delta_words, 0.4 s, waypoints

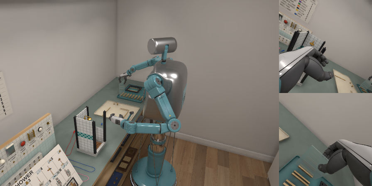R -138 966 2116, -7 100 3, -94 -8 33, 26, tips 15 26 124, 21 67 126, 4 67 125. L -119 844 1266, -4 26 97, 100 0 4, 31, tips 15 -23 125, 21 -70 125, 4 -70 125. Base. Camera 1125, 3 46 89, 100 -6 0

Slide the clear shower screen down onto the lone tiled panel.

R right 0 close 13t500506500i500491500m500492500 L close 1t500500500m500500500 B500500500
